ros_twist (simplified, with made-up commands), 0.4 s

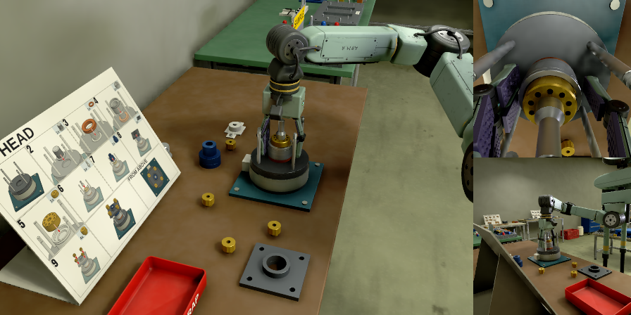R 642 -147 96, 0 0 -100, -100 -2 0, 67. Base. Camera 451 713 643, 28 -79 -55, -95 -32 -1

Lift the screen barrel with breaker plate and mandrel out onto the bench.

twist: {linear: {x: 0.000, y: 0.000, z: 0.000}, angular: {x: 0.00, y: 0.00, z: 0.00}}
gripper: {position: 0.044}
cmd_vel: {linear: {x: 0.000, y: 0.000}, angular: {z: 0.000}}
